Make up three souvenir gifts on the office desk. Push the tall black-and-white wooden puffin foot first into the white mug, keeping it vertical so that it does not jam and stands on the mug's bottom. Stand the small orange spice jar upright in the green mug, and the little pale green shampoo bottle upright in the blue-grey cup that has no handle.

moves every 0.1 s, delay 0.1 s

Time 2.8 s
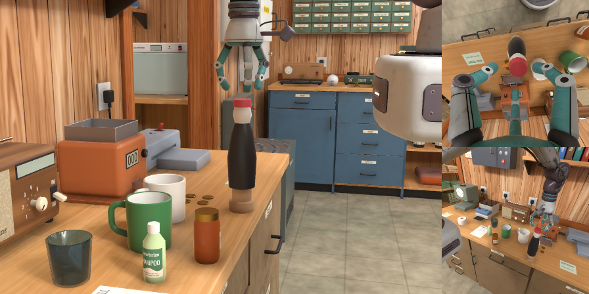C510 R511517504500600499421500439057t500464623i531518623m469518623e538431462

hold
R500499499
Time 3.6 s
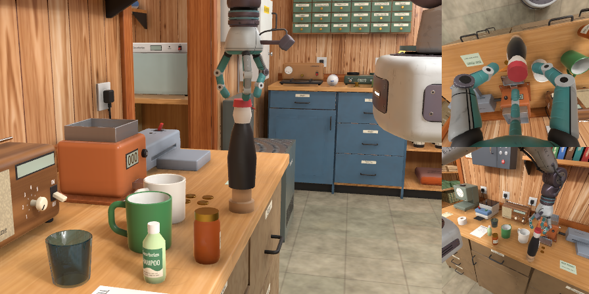C510 R511521502500600500420500440054t500467623i529517623m471517623e537433462

R501519499t500503499i496498499m504498499
R501512500t500509498i489493497m511493497
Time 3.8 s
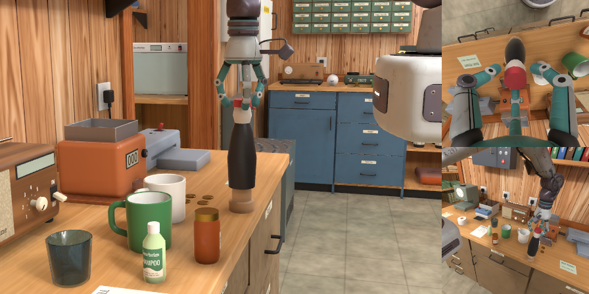C510 R510526502500600500420500440049t500469623i527516623m473516623e536435463

Rt500504499i496497499m504497499
Rt500509498i490494497m510494497
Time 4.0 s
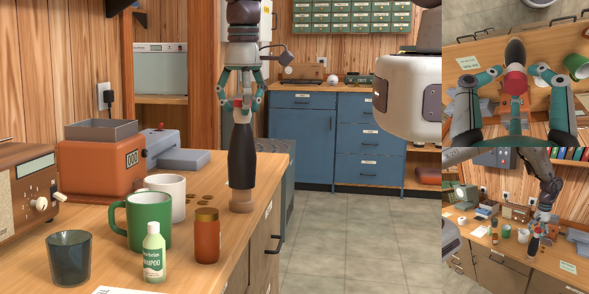C510 R511528502500600500420500440037t500474622i522513621m478513621e536436464

Rt500498501i502501502m498501502
Rt500502501i499500502m498501502
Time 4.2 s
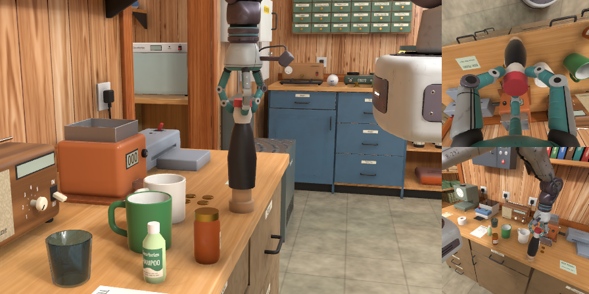C510 R511528502500600500420500440032t500477621i519511621m481511621e536436464

Rt500501500i498499500m502499500
Rt500510497i487493495m513492495
Rt500516493i479488489m522487489
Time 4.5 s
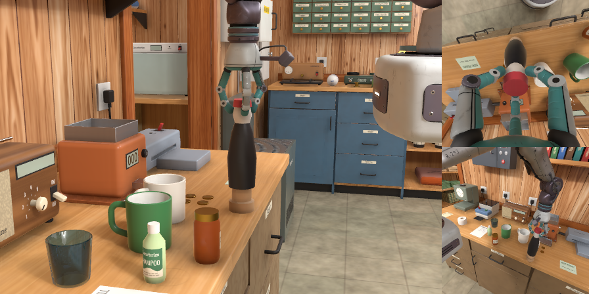C510 R511528502500600500420500440034t500477622i520512623m479512623e536436464

Rt500516493i480488489m521488489
hold
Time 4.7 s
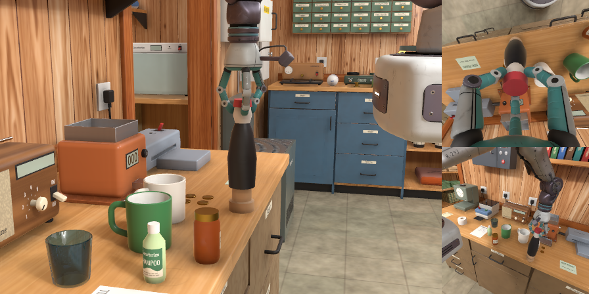C510 R511528502500600500420500440028t500479622i518510622m482511622e536436464

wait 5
R501489500
R501477500
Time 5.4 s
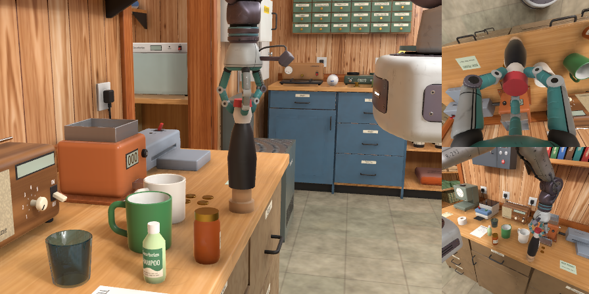C510 R511527502500600500420500440028t500479622i518511622m482511622e536436464

R500461499
R496451497
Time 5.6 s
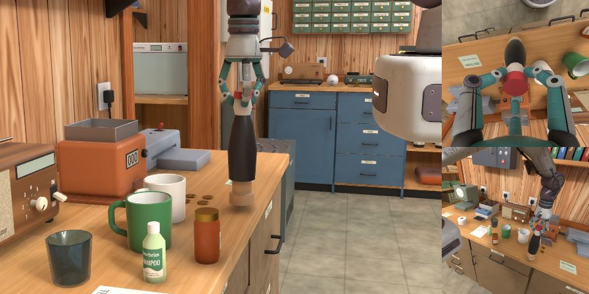C510 R511522502500600500420500440028t500479622i518510622m482511622e537434463

R480455492
R464467485
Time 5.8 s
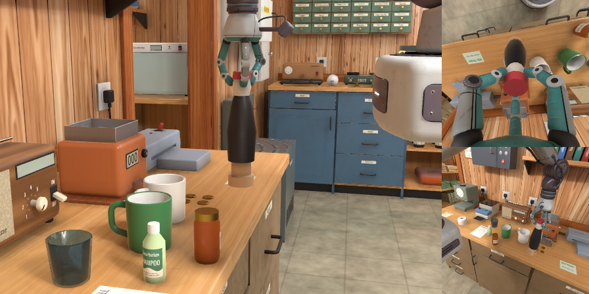C510 R509511502500600500420500440028t500479622i518510622m482511622e538429460

R451482480
R447491479
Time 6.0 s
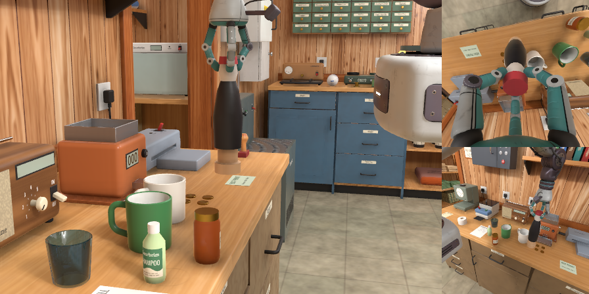C510 R501506498500600500420500440028t500479622i518510622m482511622e536428457

R446495478
R449496479
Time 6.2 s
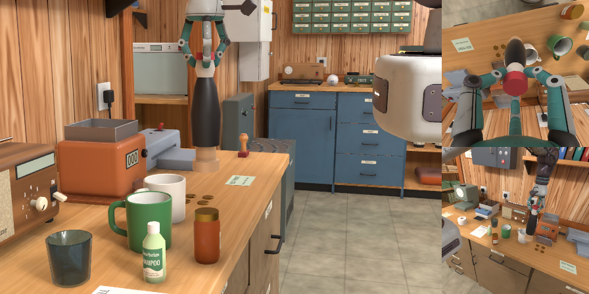C510 R490505494500600500420500440028t500479622i518510622m482511622e530431455

R459497483
R470498488
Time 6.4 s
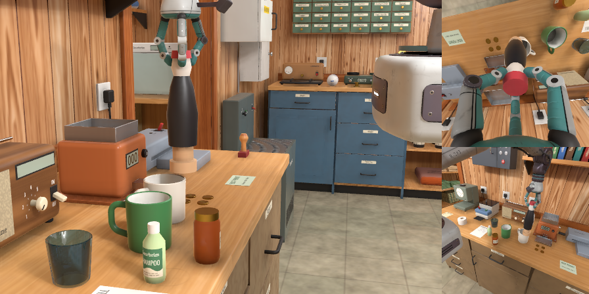C510 R479504489500600500420500440028t500479622i518510622m482511622e524436453

R485499494
hold
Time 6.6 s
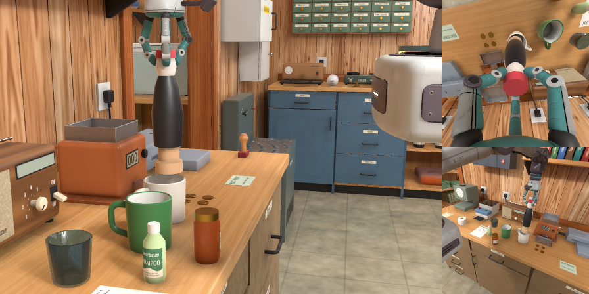C510 R474504487500600500420500440028t500479622i518510622m482511622e520441452

R501499500
hold
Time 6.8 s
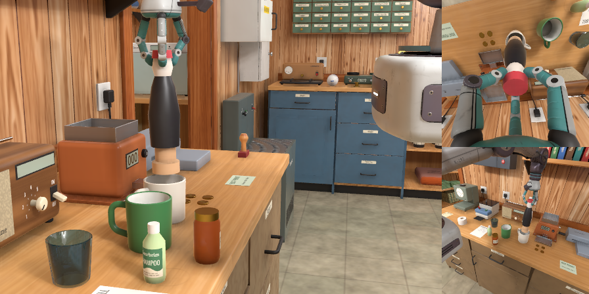C510 R474504487500600500420500440028t500479622i518510622m482511622e519442452

hold
R500510500
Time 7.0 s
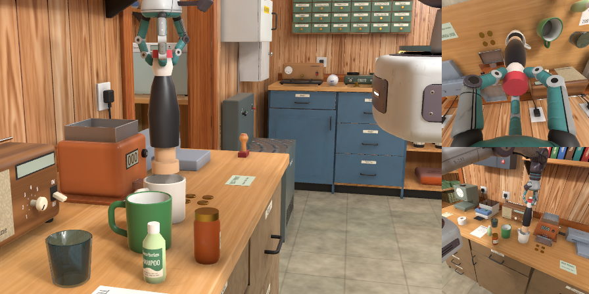C510 R474504487500600500420500440028t500479622i518510622m482511622e519442452

R500522500
R500531500
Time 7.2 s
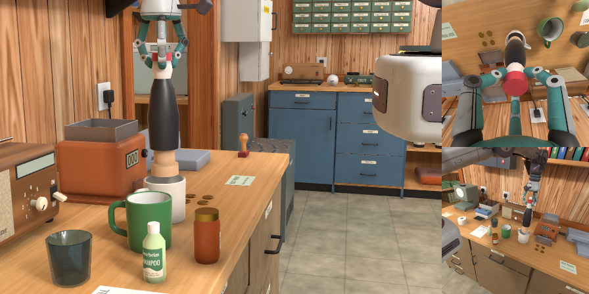C510 R473506487500600500420500440028t500479622i518510622m482511622e518442452

R501534500
R501535500
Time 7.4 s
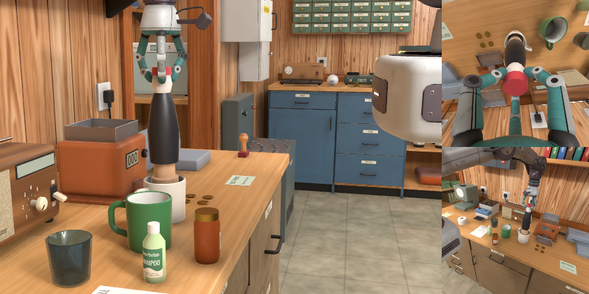C510 R473513487500600500420500440028t500479622i518510622m482511622e518444452

R502532500
R501524500
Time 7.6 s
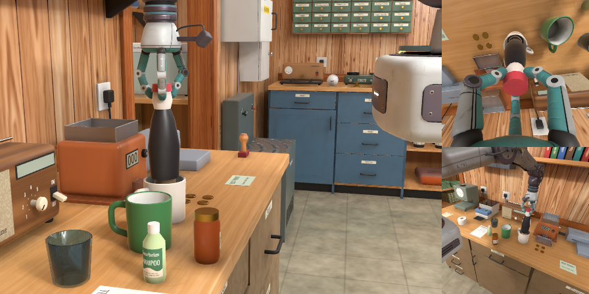C510 R473520487500600500420500440028t500479622i518510622m482510622e517447453

R501515500t500511496i485491493m515492493
R501507500t500504499i495497498m505497498
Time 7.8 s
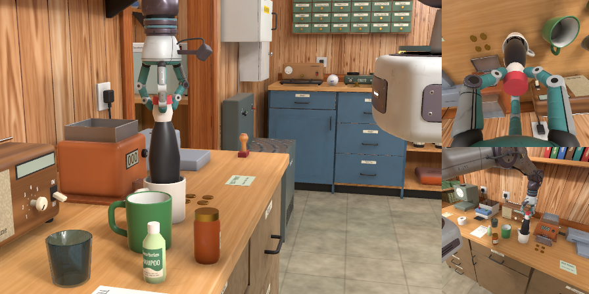C510 R473525487500600500420500440028t500479622i518510622m482510622e516449454

Rt500499500i501500500m499500500
R501501500t500497500i503502500m497501500
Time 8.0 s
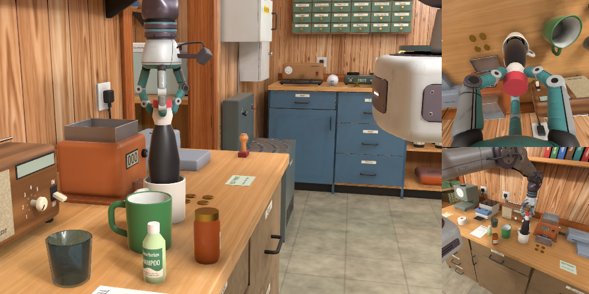C510 R473526487500600500420500440030t500478622i519511622m481511622e516450454

Rt500495500i504502500m496502500
Rt500492500i507504500m493504500
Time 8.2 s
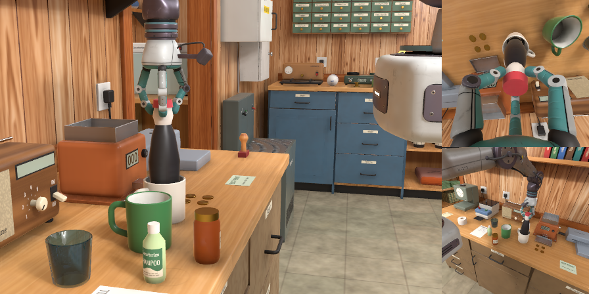C510 R473526487500600500420500440034t500476622i521512622m480512622e516450454

Rt500493501i506503501m494503501
Rt500496501
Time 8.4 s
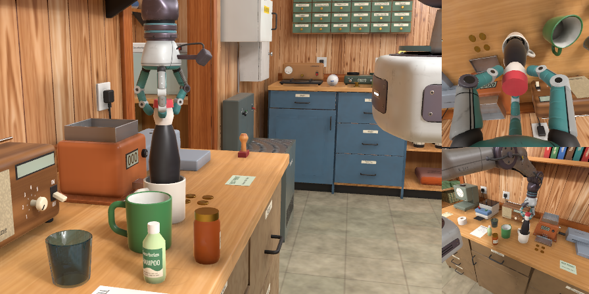C510 R473526487500600500420500440042t500471622i524514622m476514622e516451454

hold
hold
hold
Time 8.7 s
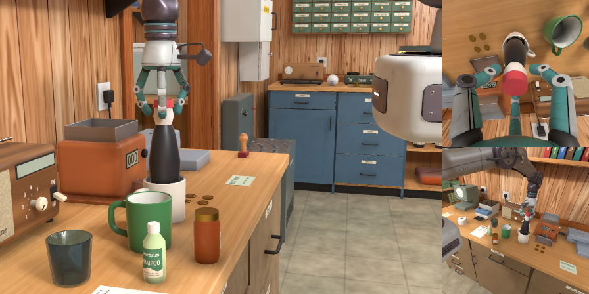C510 R473526487500600500420500440048t500469623i527515623m474515623e516451454

R501491500t500494500i505503500m495503500
R502482498
R504476487
